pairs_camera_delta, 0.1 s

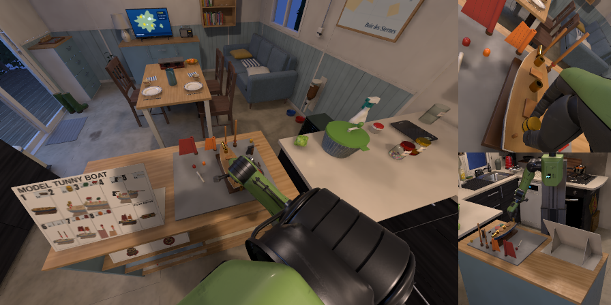R 27 107 678, 7 67 74, -11 -74 67, 6, tips 15 32 124, 15 62 125, 6 45 63, -10 43 56. Base. Head -37 49. Camera 730, 0 -66 -75

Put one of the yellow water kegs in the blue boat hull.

position x=-1 y=+12 z=+6 rotation rx=-0.5 ry=-1.0 rz=-0.4 grip=-6 thumb thumb_x=+1 thumb_y=+8 thumb_z=-2 index index_x=+1 index_y=-8 index_z=-2 middle middle_x=+0 middle_y=+0 middle_z=+0 ring ring_x=+0 ring_y=-1 ring_z=+1 | base forward=+0 left=+0 turn_left=+0.0 | head pan=+0.1 tilt=+0.0
